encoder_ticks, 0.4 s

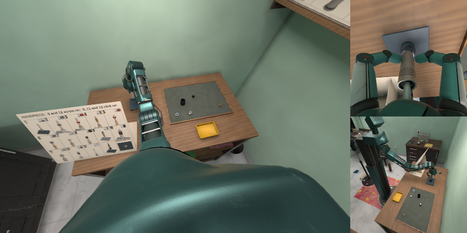R joints 3 50 66 27 -86 140, 667 23 903, 0 0 -100, -74 -68 0, 33, tips 0 -25 136, 21 12 136, -21 12 136. Torso joints 614. Base. Camera 97 -25 1493, 48 -19 -86, -36 -93 0
2078,2612,2800,2358,1073,3642,33,0,-25,136,21,12,136,-21,12,136,614,0,0,2048

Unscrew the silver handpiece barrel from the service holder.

2043,2574,2878,2166,1136,3935,23,0,-19,137,17,10,136,-17,10,136,614,0,0,2048
